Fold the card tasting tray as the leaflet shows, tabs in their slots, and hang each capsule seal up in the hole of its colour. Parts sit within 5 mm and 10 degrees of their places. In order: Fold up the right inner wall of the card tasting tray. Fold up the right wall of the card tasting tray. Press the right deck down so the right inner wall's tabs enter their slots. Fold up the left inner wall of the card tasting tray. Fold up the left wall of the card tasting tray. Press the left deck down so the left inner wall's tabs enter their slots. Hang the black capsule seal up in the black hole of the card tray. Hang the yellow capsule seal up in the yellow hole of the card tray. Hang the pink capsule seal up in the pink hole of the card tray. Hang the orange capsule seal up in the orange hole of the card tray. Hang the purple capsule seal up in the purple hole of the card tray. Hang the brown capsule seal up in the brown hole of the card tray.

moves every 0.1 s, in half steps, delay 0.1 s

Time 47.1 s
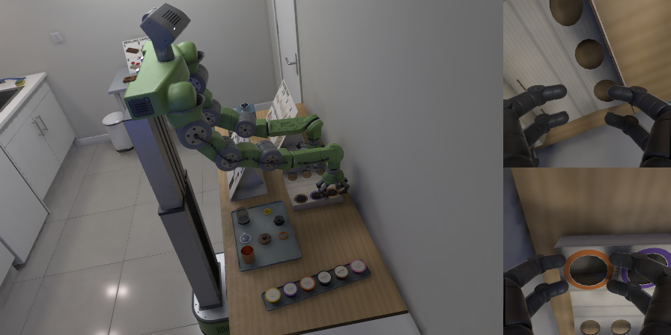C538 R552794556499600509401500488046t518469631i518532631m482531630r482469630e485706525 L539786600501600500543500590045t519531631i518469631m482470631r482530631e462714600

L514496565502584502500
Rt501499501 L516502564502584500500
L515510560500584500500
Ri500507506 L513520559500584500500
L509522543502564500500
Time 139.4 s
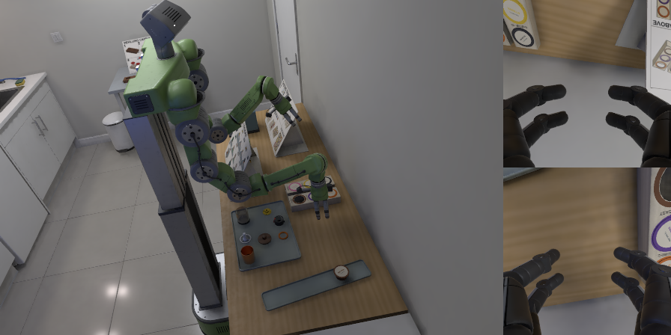C538 R534781516507600500510499600067t518459646i518541646m482541647r482460647e453725507 L520731625549586512475500597046t519531631i518469631m482469631r482531631e426718603

R508504394498512498500
R509506391498510498500
R509508391498510498500
R510506393500510498500
R508508394500510498500
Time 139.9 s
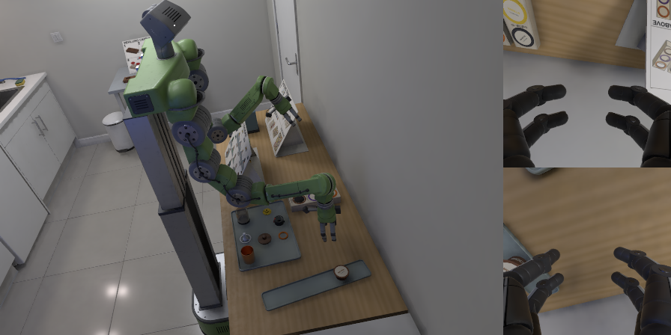C538 R537782486509600499520499598067t518459646i518541646m482541647r482460647e456725499 L520731625549586512475500597046t519531631i518469631m482469631r482531631e426718604

R508510394498510498500
R508512394498510498500
R508516396498512498500
R508522406498510498500
R503514443498506498500
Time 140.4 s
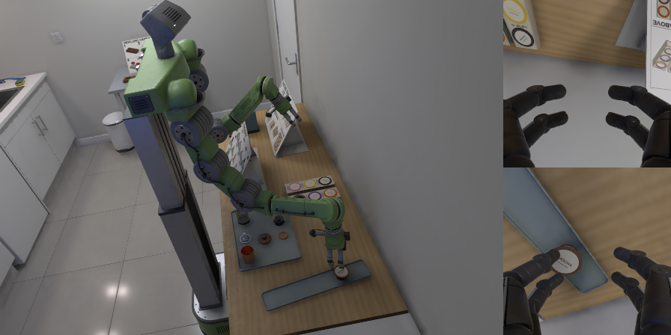C538 R540787455509600498530499595067t518459646i518541646m482541647r482460647e465721486 L520731625549586513475500597046t519531631i518469631m482469631r482531631e426718604

R501504482
R498498500
hold
hold
hold
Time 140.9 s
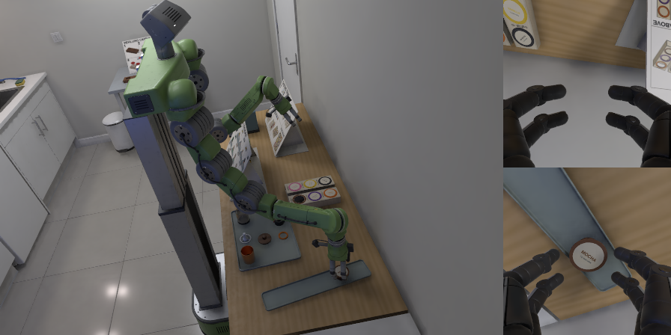C538 R541788450510599498532499595067t518459646i518541646m482541647r482460647e465720485 L520731625549586513475500597046t519531631i518469631m482469631r482531631e426718603

R500498502
R501498504 L498498502
hold
hold
L496500503
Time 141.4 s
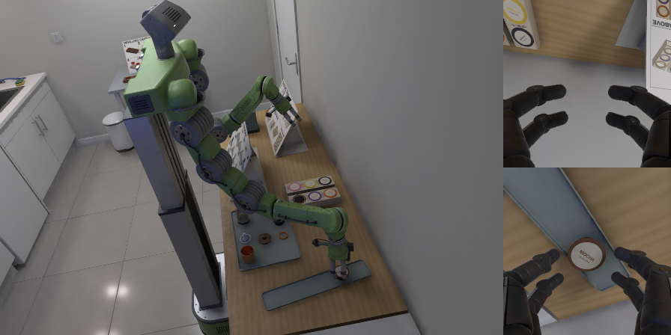C538 R541788450510599497532499595067t518459646i518541646m482541647r482460647e465720485 L520731625549586513475500597046t519531631i518469631m482469631r482531631e426718604

hold
R496508501
R494524501
R494534501
R496534501
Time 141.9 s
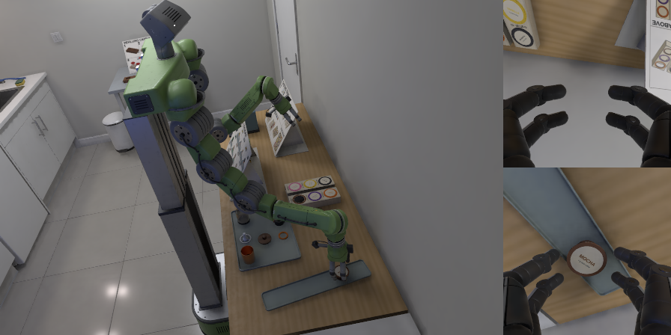C538 R540793450510599497532499595067t518459646i518541646m482541647r482460647e465721485 L520731625549586513475500597046t519531631i518469631m482469631r482531631e426718604

R498524500
R498510500
hold
hold
hold
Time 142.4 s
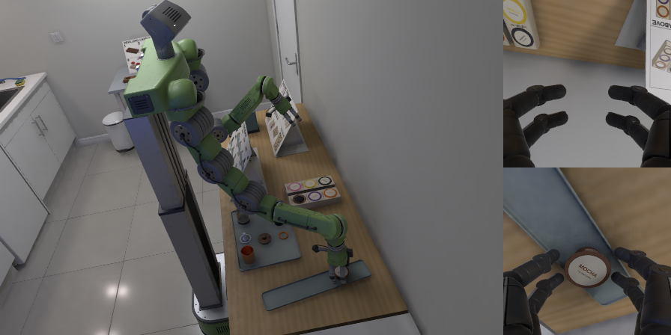C538 R540796450510599497532499595067t518459646i518541646m482541647r482460647e466721485 L520731625549586513475500597046t519531631i518469631m482469631r482531631e426718604

hold
Rt500503500i500497500m500497500r500503500
Rt500509500i500492500m500492500r500508500
Rt500512500i500488500m500488500r500512500
Rt500504500i500496500m500497500r500503500
Rt500502499i500496499m500496499r500504499
Rt500502500i500498500m500497500r500503500
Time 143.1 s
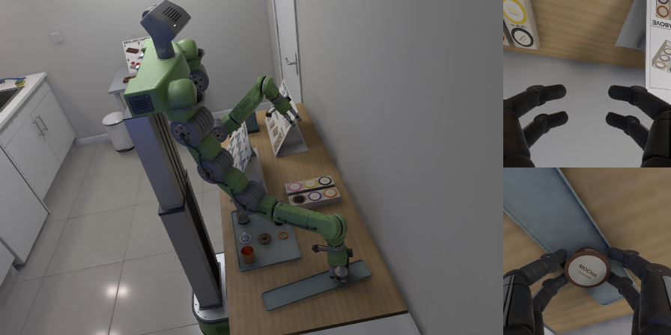C538 R540796450510599497532499595048t518469646i518532647m482532647r482468647e466721485 L520731625549586513475500597046t519531631i518469631m482469631r482531631e426718604

Rt500504500i500495500m500495500r500505500
Rt500501500i500499500m500499500r500500501
Rt500502500i500496500m500496499r500504499
Ri500498500m500499500r500501500
Ri500497500m500497500r500504499
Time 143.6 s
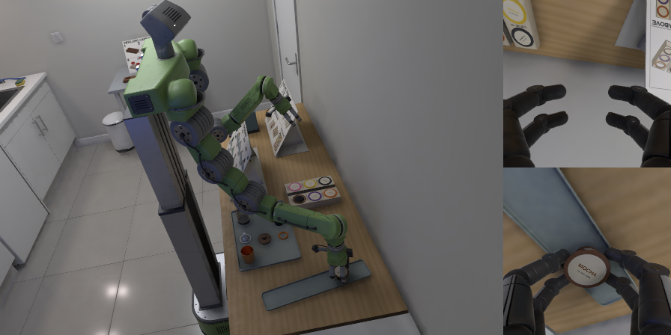C538 R540796450510599497532499595042t518471646i518529646m482528646r482471647e466721485 L520731625549586513475500597046t519531631i518469631m482469631r482531631e426718604

Rt500502500i500498500m500497500r500504500
R498496500i500498500
R498490500t500502500i500498500m500497500
R498480500m500499500
R498462500m500498500r500501500
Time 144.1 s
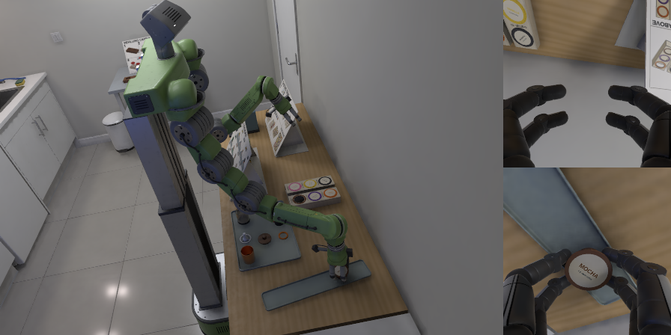C538 R540796450510599497532499595036t518473646i518526646m482525646r482476646e465721485 L520731625549586513475500597046t519531631i518469631m482469631r482531631e426718604

R500450500
R498464502
Rm500499500
hold
hold
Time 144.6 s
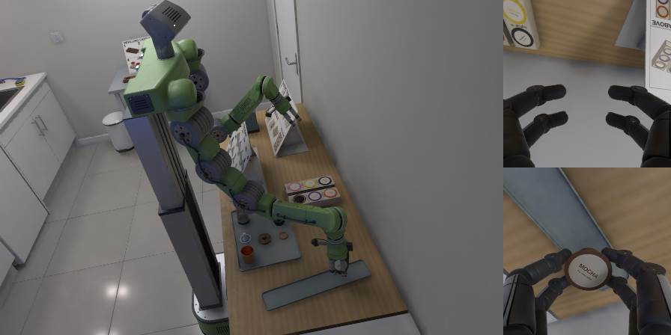C538 R540788450510599497532500595035t518474646i518525646m482525647r482476646e465721486 L520731625549586513475500597046t519531631i518469631m482469631r482531631e426718604

R487478536500496500500i500501500
R477458576500492500500r500499500
R469462598500490502500
R468476606500490502500
R469486610500490502500
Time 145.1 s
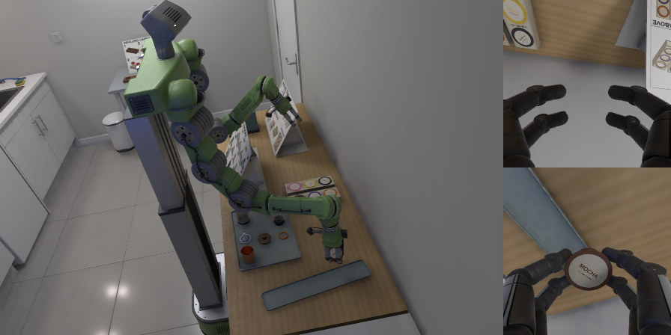C538 R537782463510599498527500596036t518474646i518526646m482525647r482476646e458723492 L520731625549586513475500597046t519531631i518469631m482469631r482531631e426718603

R470492608501488504500
R470494606503488504500
R468496606502490502500
R468498608502490502500
R466500608502490502500
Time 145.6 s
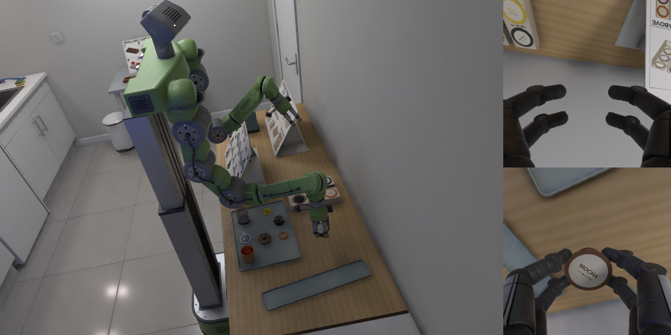C538 R529779492509600498518500598036t518474646i518526646m482525647r482475646e447727501 L520731625549587513475500597046t519531631i518469631m482469631r482531631e426718604

R466500608502490502500
R468502608502488502500
R470504606502488502500
R468504606503490504500
R468506606503490504500
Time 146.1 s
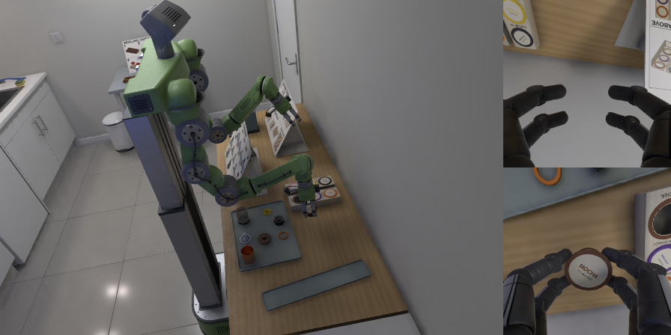C538 R521780521508600499508500600036t518474646i518526646m482525647r482475646e441728506 L520731626549586513475500597046t519531631i518469631m482469631r482531631e426718604

R468508608502490502500
R470512606502490502500
R471516598502490502500r500501500
R481512560
R493502521
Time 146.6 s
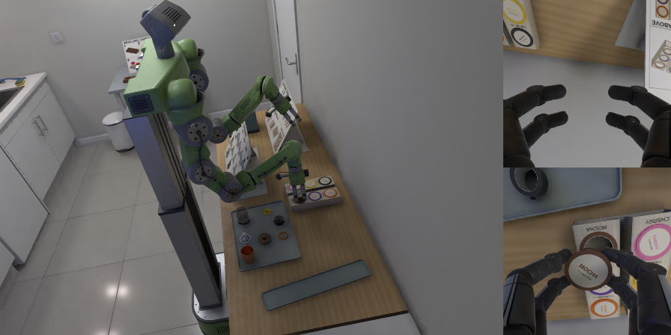C538 R513783549505600500499500600036t518474646i518526646m482525647r482475646e442728512 L520731626549586513475500597046t519531631i518469631m482469631r482531631e426718604

R498500500502498500500
R498500498
hold
hold
R498498498 L498498498
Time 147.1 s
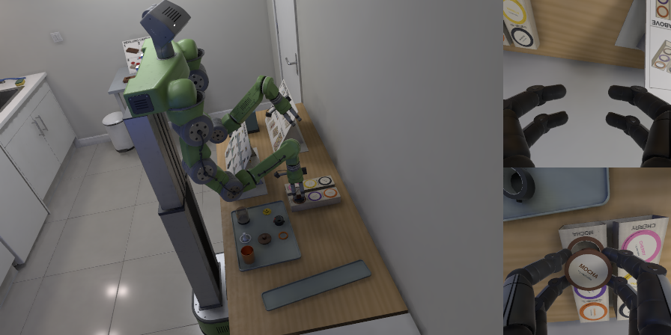C538 R512783552505600501497499600036t518474646i518526646m482525647r482476646e443728512 L520731626549586513475500597046t519531631i518469631m482469631r482531631e426718604

hold
R499500496
hold
hold
R498498500
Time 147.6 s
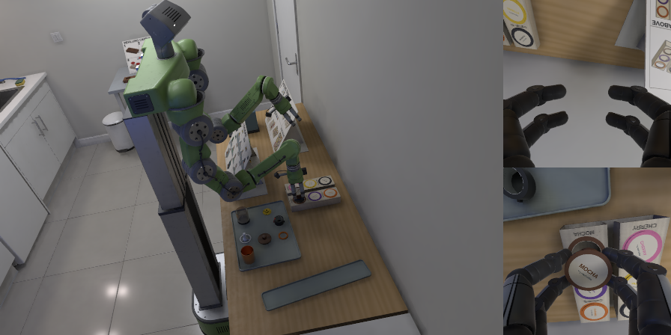C538 R512783552505600501497499600036t518474646i518526646m482525647r482476646e442728512 L520731625549586513475500597046t519531631i518469631m482469631r482531631e426718604

R500508500
R502524498
R501532496
R500528498
R498518498
hold
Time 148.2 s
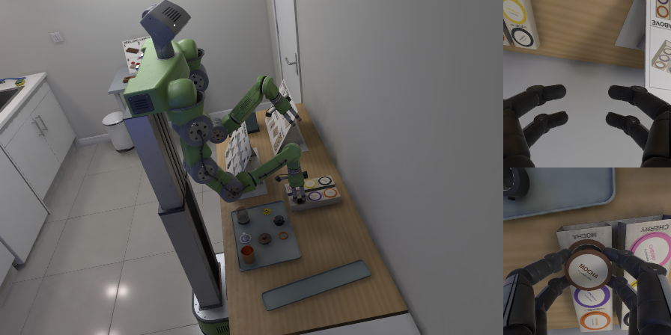C538 R512789552505600501497500600036t518474646i518526646m482525647r482476646e443729512 L520731626549586513475500597046t519531631i518469631m482469631r482531631e426718604

hold
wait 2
Rm500499500
Rt500499500i500501500m500501500r500499500
Rt500498500i500502500m500502500r500498500
Rt500497500i500503500m500503500r500497500
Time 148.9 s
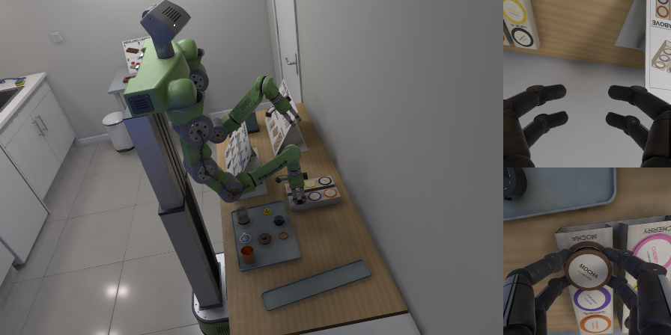C538 R512790551506600501497499600037t518473646i518526646m482525647r482476646e442729512 L520731626549586513475500597046t519531631i518469631m482469631r482531631e426718604

Rt500496500i500504500m500504500r500496500
Rt500491500i500509500m500510500r500490500
Rt500488500i500512500m500513500r500486500
hold
hold
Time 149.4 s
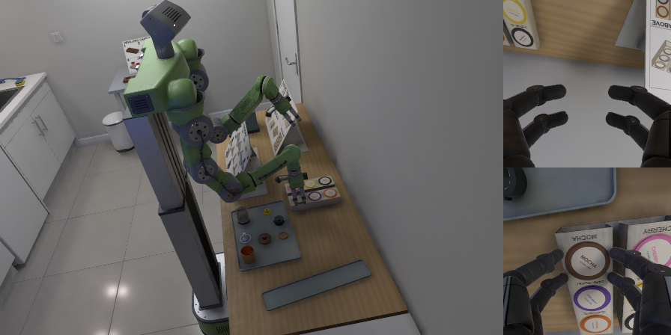C538 R512790551506600501497499600060t518462646i518537646m482537647r482464647e442729512 L520731625549586513475500597046t519531631i518469631m482469631r482531631e426718604

hold
hold
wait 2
R500480500
R499458496500500498500
R505432483500500490500
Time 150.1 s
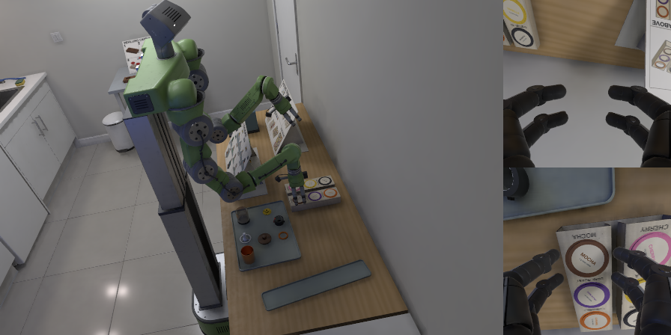C538 R513786551506600501497499600066t518459646i518541646m482541647r482459646e442728512 L520731626549586513475500597046t519531631i518469631m482469631r482531631e426718604

R513416466499500482500
R522420446501502478500
R531434428501502478500
R538446417499500478500
R541454415499500478500
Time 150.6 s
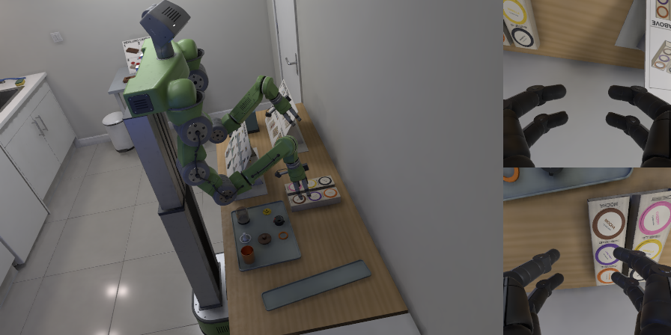C538 R520767536525597502497499600066t518459646i518541646m482541647r482459646e436728507 L520731625549586512475500597046t519531631i518469631m482469631r482531631e426718604

R543462412498500476500
R540466409498500476500
R540470409500500476500 L498498498
R539476415501502478500
R524486446498502484500
